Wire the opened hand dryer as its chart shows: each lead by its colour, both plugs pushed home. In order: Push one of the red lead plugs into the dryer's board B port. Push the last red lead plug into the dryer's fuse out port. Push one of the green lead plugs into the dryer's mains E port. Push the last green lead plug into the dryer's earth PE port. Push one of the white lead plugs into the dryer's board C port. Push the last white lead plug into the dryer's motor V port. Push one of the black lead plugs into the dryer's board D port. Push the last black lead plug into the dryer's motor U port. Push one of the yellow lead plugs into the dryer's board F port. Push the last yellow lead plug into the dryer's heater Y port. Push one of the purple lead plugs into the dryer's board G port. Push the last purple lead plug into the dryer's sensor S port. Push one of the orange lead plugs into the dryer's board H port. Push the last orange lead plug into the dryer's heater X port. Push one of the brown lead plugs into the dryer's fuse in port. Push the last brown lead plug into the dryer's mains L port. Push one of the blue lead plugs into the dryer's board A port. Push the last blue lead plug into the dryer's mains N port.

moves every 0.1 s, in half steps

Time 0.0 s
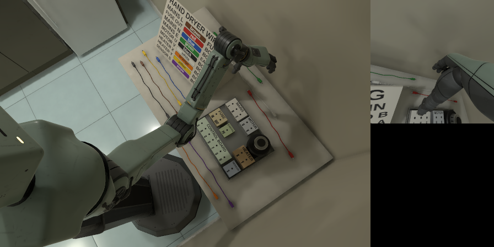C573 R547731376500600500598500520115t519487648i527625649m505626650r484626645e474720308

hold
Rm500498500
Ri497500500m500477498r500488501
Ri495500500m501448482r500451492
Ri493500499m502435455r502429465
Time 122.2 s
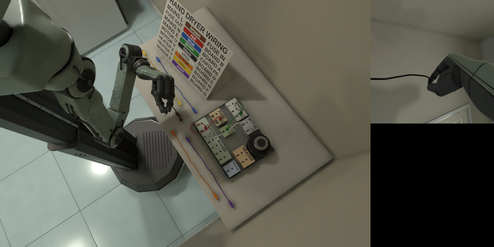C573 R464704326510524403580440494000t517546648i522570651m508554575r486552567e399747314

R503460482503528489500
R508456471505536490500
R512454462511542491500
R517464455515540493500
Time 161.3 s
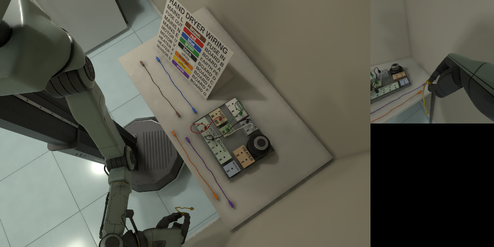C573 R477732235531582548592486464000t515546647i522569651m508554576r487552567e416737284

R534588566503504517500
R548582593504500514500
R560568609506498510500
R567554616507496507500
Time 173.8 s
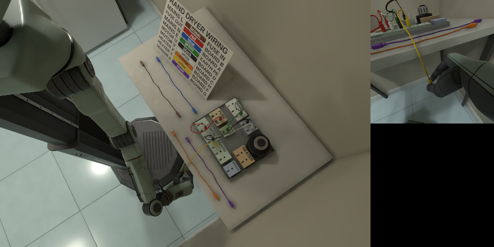C573 R472820278503573568600502493000t519545648i522569650m508553578r487550570e414746312

R495470496498500501500
R485458488493504507500m500501498r500501498
R471452476487510513500
R477428467487512513500
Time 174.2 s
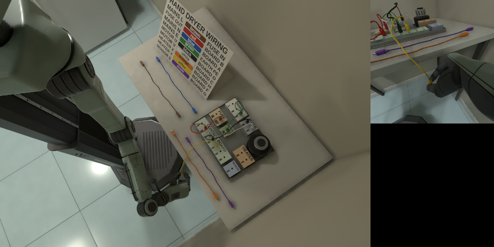C573 R469812275502577563599506489000t519545648i522569650m508553576r487551568e411748317

R496398463489510509500
R521378469494506506500
R543372483497506502500
R570388499497506499500
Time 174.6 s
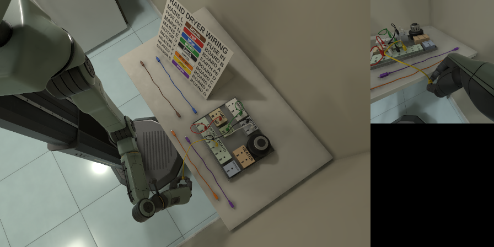C573 R474784268503582557598510481000t519545648i522569650m508554576r487551568e412748318

R596410514497508499500
R611434524500510496500
R618456528500512493500
R623472532505512492500
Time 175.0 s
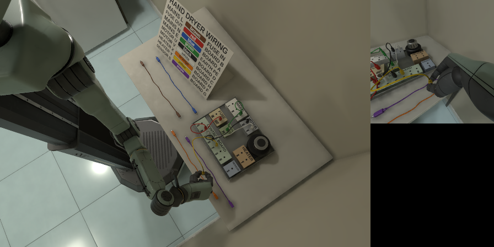C573 R498771273509583556596508474000t519545648i522569650m508554576r487551568e417747315

R628484536506512491500
R629490538508510490500
R626486537510510489500
R616484537510510487500
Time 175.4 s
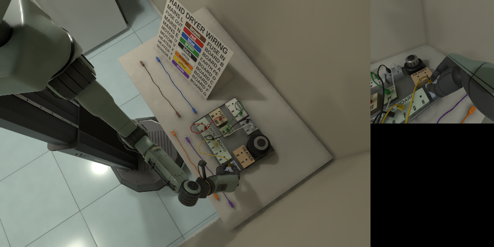C573 R526768281517578560595504468000t519545648i522569650m508554576r487551568e426745312

R597486536510508487500
R577496530510506489500
R559510523509506492500t506532486r500501499
R536524513506504494500
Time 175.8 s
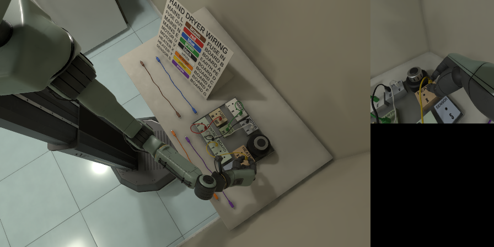C573 R542768287524572565593501464000t519545648i522569650m508554576r487551567e432743311

R514532503
R503526501
R500512500
hold
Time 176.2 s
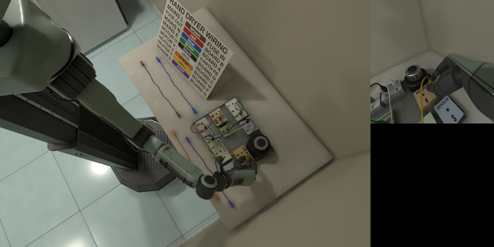C573 R543773287525572565593500464000t519545648i522569650m508554576r487552567e432743311

hold
hold
R502504499504500502500
R502510499508500505500
R501510497505500504500
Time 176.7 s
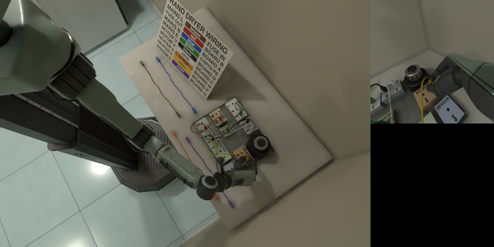C573 R543773287524571566593502464000t519545648i522569650m508554576r487552567e433743310

R501510497
R502510499
R500512500
R500512500
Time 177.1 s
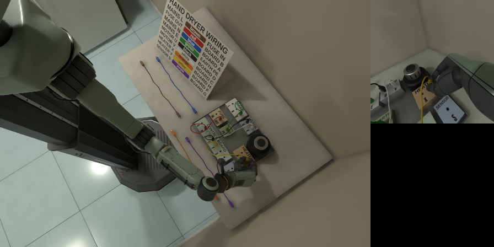C573 R543775287524570567593503464000t520545648i522569650m508554576r487552567e434743310

R500516500
R501518502
R499520503
R498522504
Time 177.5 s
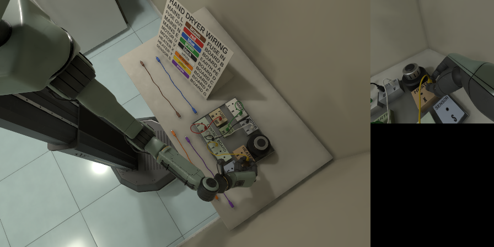C573 R543776287524570567593503464000t523544648i522568649m508554576r487552567e434742310

R502500499
R501494502
hold
hold
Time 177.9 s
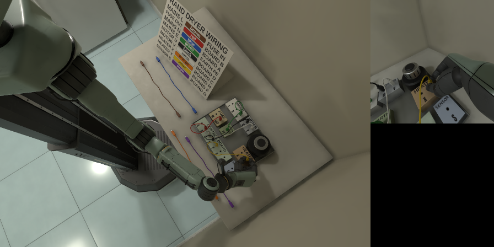C573 R544777287523570567593503464000t522544648i522569650m508554576r487552567e434743310

hold
hold
Rt502523491i504478491
Rt501507498i501493498
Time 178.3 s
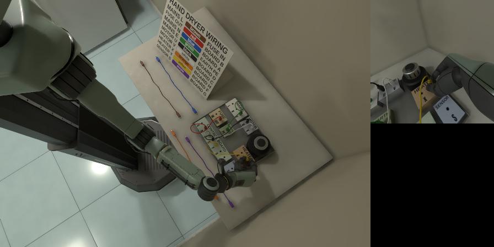C573 R543777287523570567593503464000t521544648i523569650m508554576r487552567e434743310

Rt500499500i499500500
R500498500i499501500
Ri499501500
Rt501500499
Rt500498499i499503499
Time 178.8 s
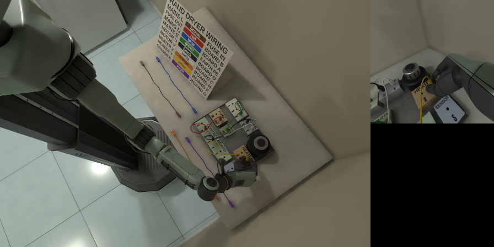C573 R543776287523570567593503464002t521542649i522571650m508554576r487552567e434743310

Rt500494499i499506499m500498503r500498504
Rt499494500i499507499m500497505r500498506
Rt499496501i499504501m500499508r500499508
R499496498t499499501i500500501m500500505r500499507
